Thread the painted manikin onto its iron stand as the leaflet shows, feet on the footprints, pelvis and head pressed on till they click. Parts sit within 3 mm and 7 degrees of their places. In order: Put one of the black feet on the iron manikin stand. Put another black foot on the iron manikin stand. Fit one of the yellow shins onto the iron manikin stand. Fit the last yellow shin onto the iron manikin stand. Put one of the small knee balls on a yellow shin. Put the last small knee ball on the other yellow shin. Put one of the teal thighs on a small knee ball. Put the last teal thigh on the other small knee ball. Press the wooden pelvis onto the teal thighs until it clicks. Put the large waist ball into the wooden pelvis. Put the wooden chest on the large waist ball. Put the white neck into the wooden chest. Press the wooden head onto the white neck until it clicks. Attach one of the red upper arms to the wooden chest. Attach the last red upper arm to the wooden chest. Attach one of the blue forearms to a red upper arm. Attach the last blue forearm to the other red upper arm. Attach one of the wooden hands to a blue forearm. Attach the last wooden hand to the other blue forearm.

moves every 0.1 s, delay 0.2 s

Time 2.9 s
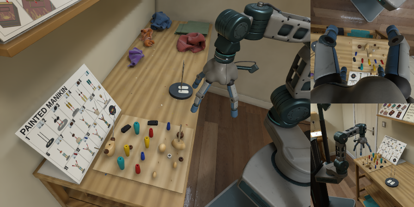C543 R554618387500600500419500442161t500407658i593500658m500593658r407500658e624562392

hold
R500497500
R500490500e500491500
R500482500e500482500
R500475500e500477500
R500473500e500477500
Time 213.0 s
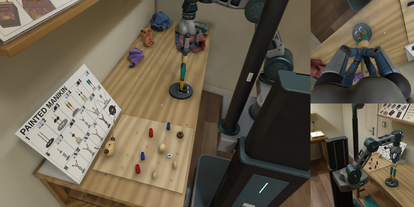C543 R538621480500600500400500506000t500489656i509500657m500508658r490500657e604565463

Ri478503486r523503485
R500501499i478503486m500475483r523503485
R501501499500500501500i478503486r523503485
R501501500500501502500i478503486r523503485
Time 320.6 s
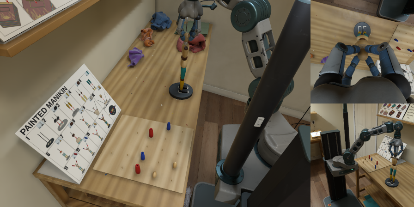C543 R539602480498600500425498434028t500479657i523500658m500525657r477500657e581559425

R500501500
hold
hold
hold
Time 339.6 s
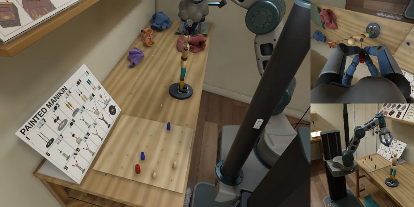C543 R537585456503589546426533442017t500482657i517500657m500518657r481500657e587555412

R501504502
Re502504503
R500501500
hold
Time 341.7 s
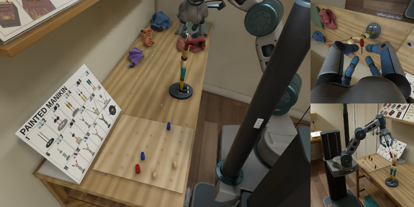C543 R537587457503589546426532442034t500473657i526500658m500526657r474500657e587557414

R500490492498500501500
R499494491498501501500
R499497489497502501500
R500498487495503501500
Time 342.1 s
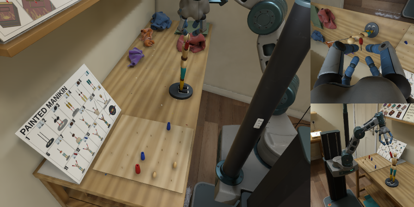C543 R537583454502590543425530441034t500473657i526500658m500526657r473500657e588554411

R500500483494504502500
R499501480493505503500
R497503479493506502500
R495505480494506502500
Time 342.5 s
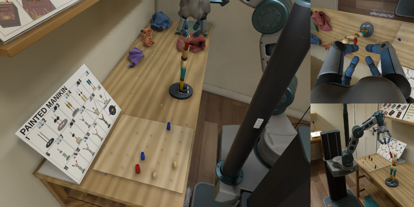C543 R537582448502593537421524443034t500473657i526500658m500526657r473500657e590553409

R495507484496507502500
R497508488497508502500
R495510487497509502500
R491514483497511502500
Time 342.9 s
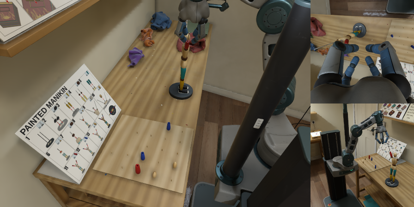C543 R535585440502596529415518450034t500473657i526500658m500526657r473500657e591551406

R488518477496513502500
R487520474496514502500
R487522472495516503500
R487523470495517503500
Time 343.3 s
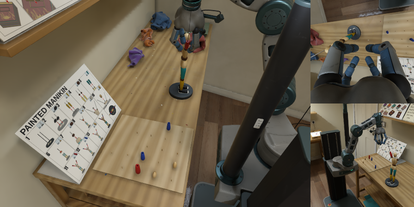C543 R531592430505597524407512467034t500473657i526500658m500526657r473500657e589552405

R488524471495517503500
R488524471495517503500
R487525471494517504500
R487525470494517504500
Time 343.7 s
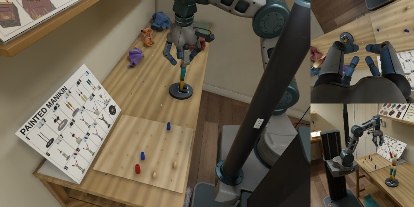C543 R526601419505598517401507487034t500473657i526500658m500526657r473500657e586554404

R488526471495517503500
R489526473495516503500
R488523475495515503500
R488521476495514503500
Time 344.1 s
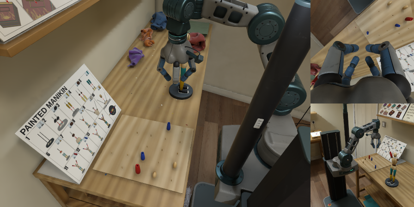C543 R520612406504600509401503512034t500473657i526500658m500526657r473500657e583558402

R488520477495514503500
R488520478496514503500
R486521477498512502500
R484523475500510501500
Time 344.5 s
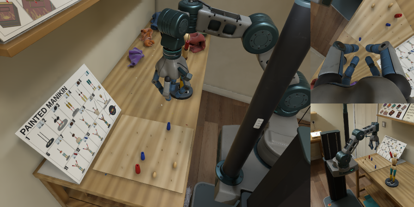C543 R515621396501600502406501533034t500473657i526500658m500526657r473500657e580564400

R482524473502510501500
R482524472502510501500
R481525470502510501500
R478526468502511501500
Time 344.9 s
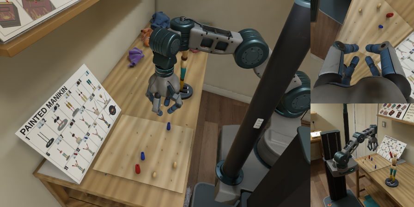C543 R508631385501600502412499548034t500473657i526500658m500526657r473500657e574574395

R477526465503512501500
R476527463503512501500
R476528465503511501500
R477528470503511501500
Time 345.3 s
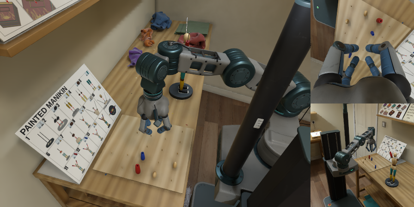C543 R499642371501600506422497562034t500473657i526500658m500526657r473500657e565587388

R479525474502510502500
R482522477502509502500e476527488
R484522480502508501500
R486523483502507501500e479521491
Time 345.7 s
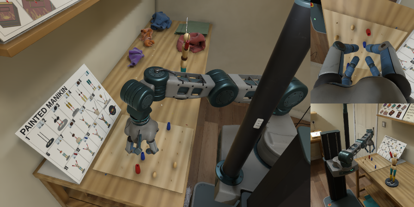C543 R490653358501600509432494573034t500473657i526500658m500526657r473500657e553601380

R490523488501505501500
R493525492
R496524496e491520500
R499521499
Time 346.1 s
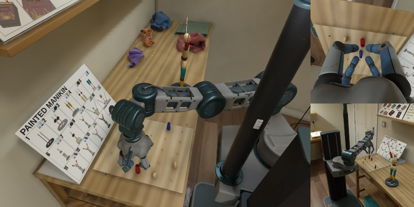C543 R485663352502599511439492579034t500473657i526500658m500526657r473500657e544610376

R500519500e492513503
R501518499e487510503
R500518499e483508502
R500517499
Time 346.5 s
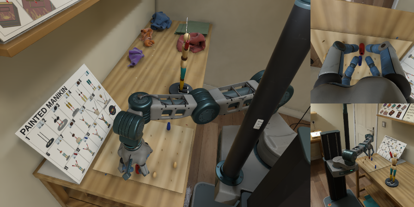C543 R485672351501599511439492579034t500473657i526500658m500526657r473500657e541618376

R500514500500500499500e483506498
R500509500
Re490501498
hold
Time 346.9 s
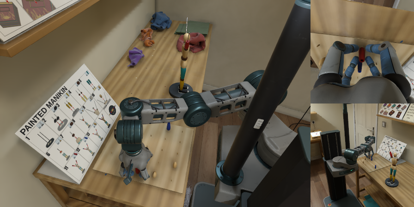C543 R484679351501599511439492579034t500473657i526500658m500526657r473500657e535622376

hold
hold
R501500500i499500500m500499500r501500500
R503499500t500503499i495500498m500495498r505500498
Rt500499500i499500500m500499500r501500500
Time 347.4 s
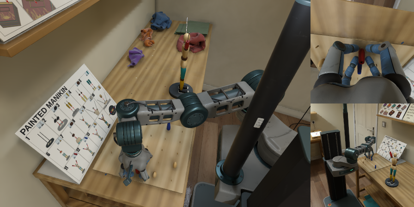C543 R484680351502599511439492579034t500473657i526500658m500526657r473500657e532622376

Rt500503499i495500498m500496498r504500498
R500500500i497500499
Rm500497499r503500499
Rt500502501i498500502m500499502r501500502
Rt500502501i498500502r501500502
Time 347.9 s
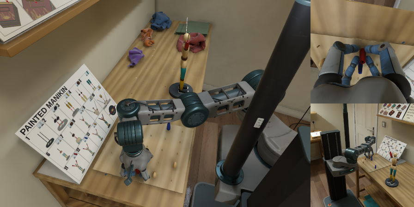C543 R485679351502599511439492579027t500476656i522500656m500522656r478500656e533622376

Rt500503501i498500501m500499501r501500501
Rt500504500i495500500m500496500r504500500
Rt500505500i494500500m500495500r505500500
Rt500505500
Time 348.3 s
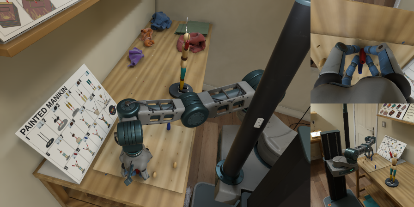C543 R485679351502599511439492579024t500479657i520500658m500522657r479500657e533622376

Rt500505500i500500499m500501500r499500500
Rt500501499i496500498m500498499r502500499
Rt500502498i493500496m500494497r506500497
Rm500492497
Ri493500498m500493498
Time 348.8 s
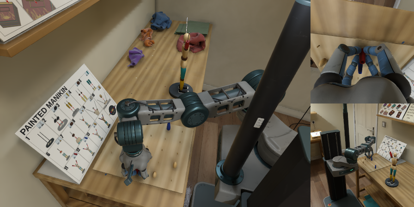C543 R485679351502599511439492579018t500483658i518500658m500520658r481500658e533622376

Ri494500498m500495498
hold
hold
R500497500
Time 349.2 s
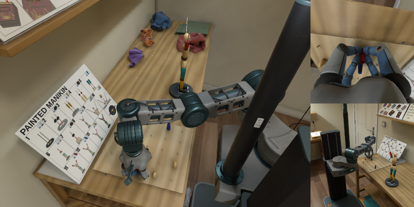C543 R485679351502599511439492579017t500483657i517500658m500519658r482500657e533622376

R500494500
R500491500
R501489500
R502489500
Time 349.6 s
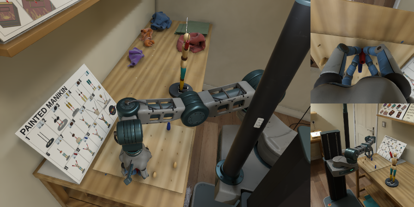C543 R485678351502599511439492579017t500483657i517500658m500519658r482500657e533621376

R502490499e508493502
R504489499
R507485499
R509479497
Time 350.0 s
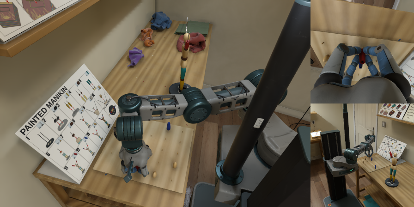C543 R486673351502599511439492579017t500483657i517500658m500519658r482500657e534617376

R510475496
R511469497e519473500
R511465497
R513464497
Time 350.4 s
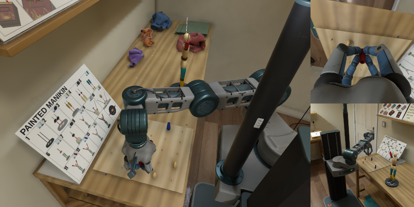C543 R489664350501599511439492579017t500483657i517500658m500519658r482500657e538609376

R512465496
R512465495
R513464493
R511464493500499500500
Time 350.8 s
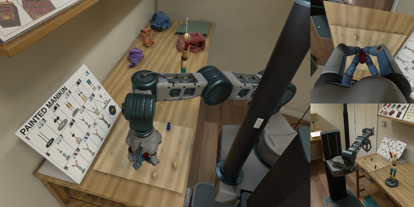C543 R494649348501599511439492579017t500483657i517500658m500519658r482500657e546595376

R510463493
R510463493499499500500
R512463491
R514460489499499499500t500501500i494501497m500494497r505501498
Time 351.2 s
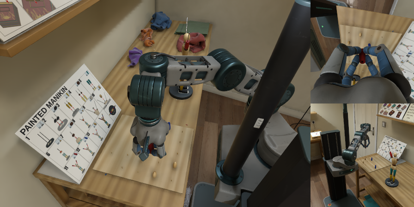C543 R500632345501599510438492578017t500483657i517500658m500519658r482500657e552577375

R515457486499498499500
R514456486499498500500
R513455488499499500500
R514454488499499500500
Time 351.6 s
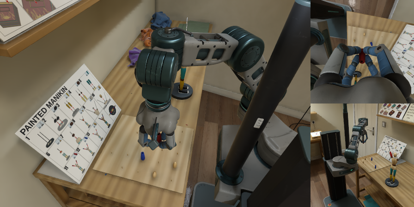C543 R505616340501600509437494577017t500482657i517500658m500518657r482500657e557564375

R515454487499498500500
R514457487
R512461488499499500500
R509466490
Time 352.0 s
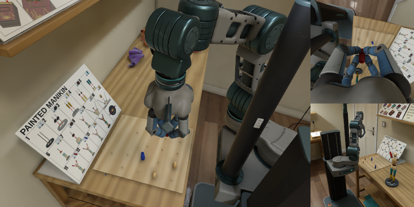C543 R512595335501600506435496576017t500482657i517500658m500518657r482500657e566549372

R508471491500499500500
R507477493
R505482495
R504488496500500500500
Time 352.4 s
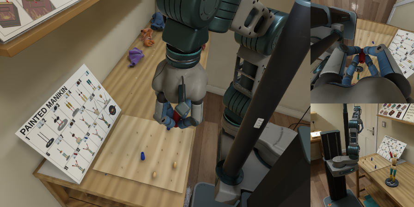C543 R515583331501600505434497575017t500482657i517500658m500518657r482500657e566549369

R503493497
R502496498
hold
hold
